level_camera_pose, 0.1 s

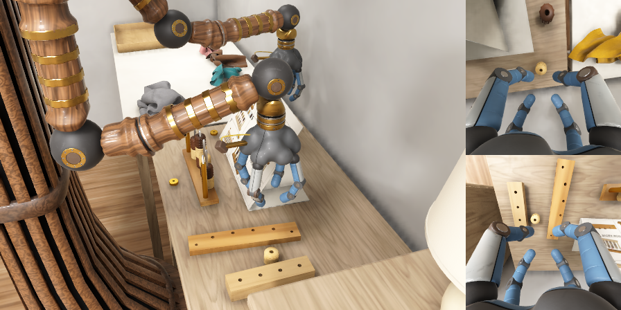R 73 624 768, 0 100 0, 49 -1 87, 58, tips 0 -39 178, 39 0 179, 0 39 178, -40 0 178. L 175 695 1423, -1 100 0, -78 0 63, 59, tips 0 39 178, 39 0 179, 0 -39 178, -39 0 179. Base. Camera 836, -1 56 83, 100 2 0
R518656442500600500549499587058t500500500i500500500m500500500r500500500 L544674606499600500422500563059t500500500i500500500m500500500r500500500 B500500500

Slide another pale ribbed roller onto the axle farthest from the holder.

R518656442500600500549500587059m500501500 L543685603500600500422500563059i501500500
